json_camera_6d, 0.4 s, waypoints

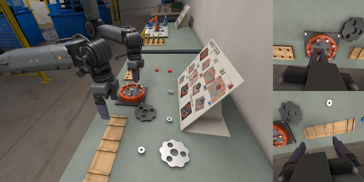R -101 57 525, 7 80 59, -18 60 -78, 94. L -1 -66 760, 8 80 59, -30 59 -75, 13. Base. Camera 506, -7 -80 -59
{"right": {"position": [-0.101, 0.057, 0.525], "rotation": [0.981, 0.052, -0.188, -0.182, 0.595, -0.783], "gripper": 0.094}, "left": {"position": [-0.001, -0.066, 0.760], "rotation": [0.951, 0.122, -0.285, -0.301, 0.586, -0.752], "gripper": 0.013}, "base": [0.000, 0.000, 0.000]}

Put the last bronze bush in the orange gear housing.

{"right": {"position": [-0.101, 0.057, 0.526], "rotation": [0.981, 0.052, -0.189, -0.182, 0.595, -0.783], "gripper": 0.094}, "left": {"position": [-0.001, -0.061, 0.764], "rotation": [0.948, 0.130, -0.290, -0.309, 0.581, -0.753], "gripper": 0.000}, "base": [0.000, 0.000, -0.001]}
